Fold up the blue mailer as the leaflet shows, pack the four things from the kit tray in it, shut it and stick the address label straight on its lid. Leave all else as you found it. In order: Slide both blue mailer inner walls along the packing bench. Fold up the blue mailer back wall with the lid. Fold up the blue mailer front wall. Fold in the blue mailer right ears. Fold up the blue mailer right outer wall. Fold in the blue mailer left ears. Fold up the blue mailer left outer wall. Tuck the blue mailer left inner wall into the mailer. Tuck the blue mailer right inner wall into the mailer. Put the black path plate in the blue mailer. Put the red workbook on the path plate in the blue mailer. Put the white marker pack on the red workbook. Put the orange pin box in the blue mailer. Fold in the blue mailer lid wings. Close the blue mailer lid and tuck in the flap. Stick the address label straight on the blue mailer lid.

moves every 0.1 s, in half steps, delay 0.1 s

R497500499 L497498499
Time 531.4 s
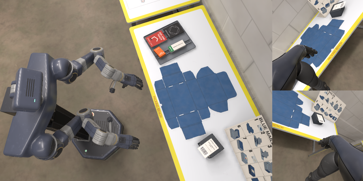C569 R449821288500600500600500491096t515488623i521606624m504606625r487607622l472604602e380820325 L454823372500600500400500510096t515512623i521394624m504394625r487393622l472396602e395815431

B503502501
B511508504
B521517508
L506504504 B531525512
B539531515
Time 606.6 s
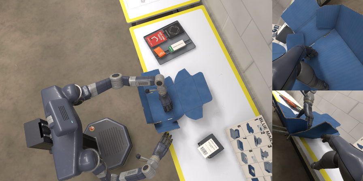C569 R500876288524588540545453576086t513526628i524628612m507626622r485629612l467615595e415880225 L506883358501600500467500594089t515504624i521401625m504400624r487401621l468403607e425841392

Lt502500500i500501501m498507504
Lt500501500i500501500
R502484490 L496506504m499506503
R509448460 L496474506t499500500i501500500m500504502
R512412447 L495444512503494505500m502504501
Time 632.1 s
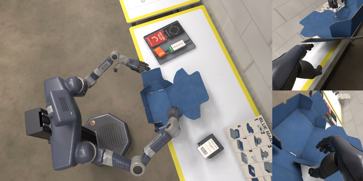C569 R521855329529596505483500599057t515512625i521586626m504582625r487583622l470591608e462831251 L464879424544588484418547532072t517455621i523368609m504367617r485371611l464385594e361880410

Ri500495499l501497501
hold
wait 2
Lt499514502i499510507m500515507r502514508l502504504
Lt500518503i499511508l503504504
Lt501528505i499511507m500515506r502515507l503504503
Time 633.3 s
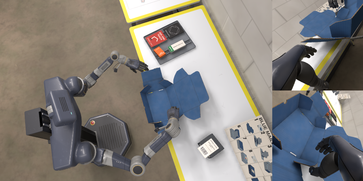C569 R521855329529596505483500599052t515513625i521581625m504581625r487581622l471588609e462831251 L464879424544588484418547532096t516505625i521389622m504391625r488393622l468396602e361880410

Ll501503502
Lt500502499l501500500
Ll499500500
Ll499499499
R499500498l499502499 L498498496497498499500t500499501l499502501
R502508499 L502494490485488501500l499502501
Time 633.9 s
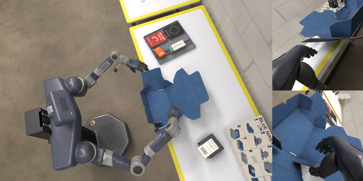C569 R521855329529596505483500599052t515513625i521581625m504581625r487581622l471588609e462831251 L464879424544588484418547532096t515512623i521394624m504394625r488393622l468399604e361880410

R504518498 L507490483471478505500t500500501
R504524498l501498500 L509488478467476505500t500501500l499502501
R506524499 L509486478466474503500l499502501e497510479
R506522499l501497501 L509486478466472503500l499501501
R504522500500500500500l501497500 L507488479467474505500l498501500
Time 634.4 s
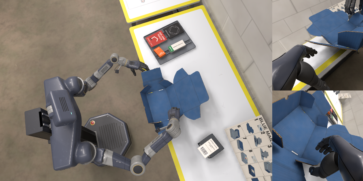C569 R523860329529596505483500598052t515513625i521581625m504581625r487581622l471588609e462833252 L466877420545584470413548504096t515512623i521394624m504394625r488393622l466401605e361883405

R504522500 L507488479467474505500l498499499
R506522499l500499500 L507488479466474503500l498498499
R506522499l500498500 L506488477466474503500l498501500
R504520498 L507488479469474504500l499502501
R502512499 L505492487481484503500l498501500
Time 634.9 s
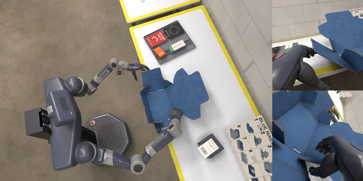C569 R525867330529596505483500598052t515514625i521581625m504581625r487581622l472585609e462836254 L468873413551574456414539466096t515512623i521394624m504394625r488393622l464401605e362886396

L500498496494496501500l498501500
R497498499
L497498499l499502501
Ll499502501
Ll499502501
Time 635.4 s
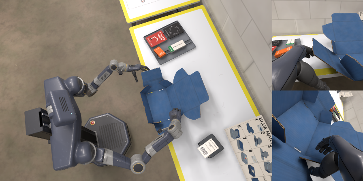C569 R525868330529596505483500598052t515514625i521581625m504581625r487581622l472583609e461837254 L469872412553571453416534457096t515512623i521394624m504394625r488393622l461404606e362887394

Rt499511500i501497501m500497501 Ll498500500
Rt498512499i502497501m499497501
Rt499512499i502494500m499494499 Ll498499499
Rt500511499i501494499m500494499 Ll498499499
Rt501511498i500494499m500494499 Ll498500500
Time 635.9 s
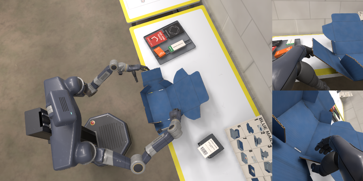C569 R525868329529596505483500598037t513525624i523577626m503577626r487581622l472583609e461837254 L469872412553571454416534457096t515512623i521394624m504394625r488393622l459404606e362887394

Rt502511498i500494499m500494498 Ll499502500
Rt502511498i500494499m500494498 Ll499501500
Rt502510498i499494499m501494498 Ll498501500
Rt502510498i499494499m501494498 Ll498501500
Rt502510497i499494498m500495498
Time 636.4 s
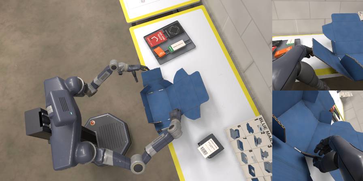C569 R525868329529596505483500598011t516541622i523567624m504567623r487581622l472583609e461837254 L469872412553571454416534457096t515512623i521394624m504394625r488393622l456405606e362887394

Rt502510496i500494498m500495498 Ll498501500
Rt501510496i500494498m500495498 Ll498501500
Rt501510496
Rt501510496i499495498m500495498 Ll498501500
Rt504522489 Ll502498500
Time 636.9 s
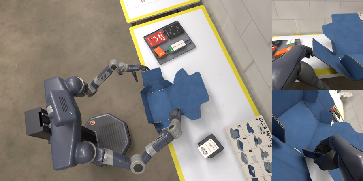C569 R525868329529596505483500598000t517548620i523562623m504564622r487581622l472583609e461837254 L469872412553571454416534457096t515512623i521394624m504394625r488393622l454407606e362887394

R490500498496500497500t505525486 L497494490505500491500l502498500
R480500496493502495500t505527483 L495488480507502483500l502498500
R475504494494502492500t505527482i499491497 L494486474506500481500l502497499
R475504494496500488500t505527481m500494498 L494486474507498483500l502497499
R477506494499500485500t504526481m500495498e487514469 L491486473506496486500l502497499
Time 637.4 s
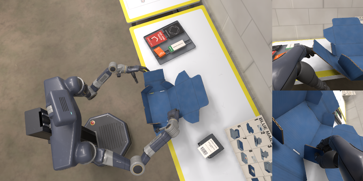C569 R522869329534594501483505598000t519556618i522568624m504565622r487581622l472583609e460839250 L469870408561566457421546459096t515512623i521394624m504394625r488393622l456404605e361890384

R476508496500500482500 L491486473504494489500l503499500
R475512494498498483500 L491488473502492490500l503499500
R476514496499498485500 L494488474504492489500i501500500l503499500
R478518495499498485500 L494488474504492489500l503499500
R480520496499498485500 L494490474502492490500l503498499
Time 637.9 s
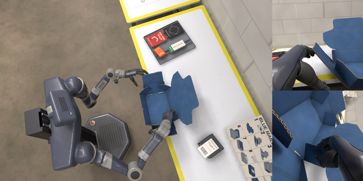C569 R516870328547588502484507598000t519559617i522571624m503567622r487581622l472583609e456843243 L467867401570561463429555456096t515512623i521394624m504394625r488393622l460401605e361891370

R487516497499500489500 L494494483502494495500l503498499
R495512498 Li501498499l503498499
Ll503500500
Li500497499l503500500
Li500497499l503501500
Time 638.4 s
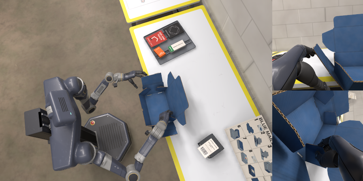C569 R514871328555583503484508598000t519560616i522572624m503567622r487581622l472583609e453847240 L467865398574559467433559454096t515512623i522396625m504394625r488393622l465399604e361890361

Li500498499
L500500500l501501501
Li499500500l501502501
L500500500i499502501l500501501
Li500501500l500499499
